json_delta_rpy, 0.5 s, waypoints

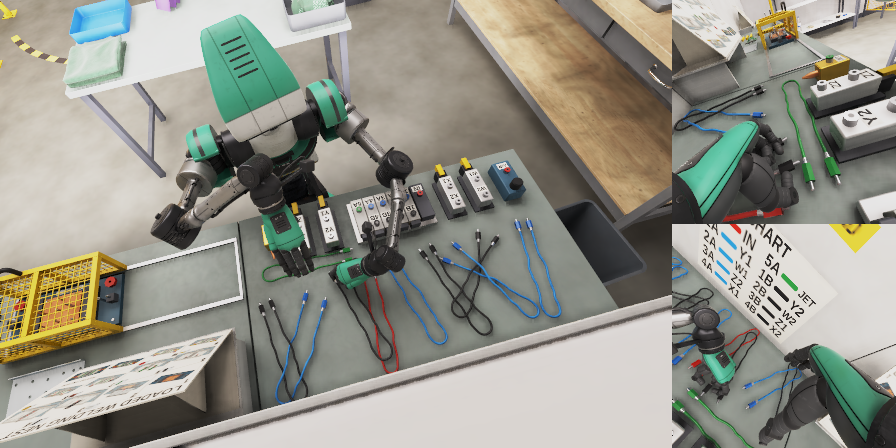R 549 -58 290, 0 0 -100, 100 0 0, 96, tips 15 -12 123, 21 106 124, 4 106 125, -13 107 122, -28 104 102. L 553 42 18, -34 2 -94, 4 100 0, 15, tips 17 -24 106, 17 -66 108, 6 -43 74, -10 -41 66, -21 -40 59. Base. Camera 883 -40 992, -45 11 -89, 41 91 -9

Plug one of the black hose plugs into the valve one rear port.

{"left": {"position": {"x": 0.1, "y": -0.5, "z": -0.5}, "grip": 0.06, "thumb": {"thumb_x": 0.4, "thumb_y": -4.2, "thumb_z": 0.3}, "index": {"index_x": 0.1, "index_y": 0.1, "index_z": 0.2}, "middle": {"middle_x": -1.0, "middle_y": 0.0, "middle_z": 0.2}, "ring": {"ring_x": -1.0, "ring_y": 0.3, "ring_z": 0.3}, "little": {"little_x": -0.1, "little_y": 1.3, "little_z": 0.5}}, "base": {"forward": -0.1, "left": 0.1, "turn_left": 0.0}}
